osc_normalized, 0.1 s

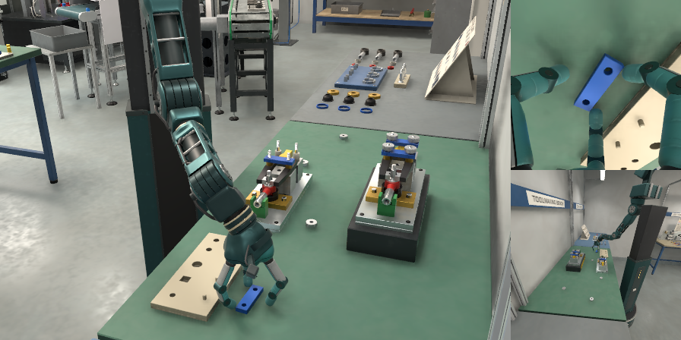R 540 140 17, 0 1 -100, -54 -84 0, 66, tips 0 -41 149, 36 21 149, -36 21 150. Base. Camera 1401 36 699, -89 12 -43, 15 99 -2

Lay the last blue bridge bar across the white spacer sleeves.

[-0.007, -0.012, 0.003, 0.000, 0.000, 0.000, 0.31, 0.000, 0.012, 0.002, 0.020, 0.009, 0.052, -0.024, 0.007, 0.052, 0.000, 0.000, 0.000]
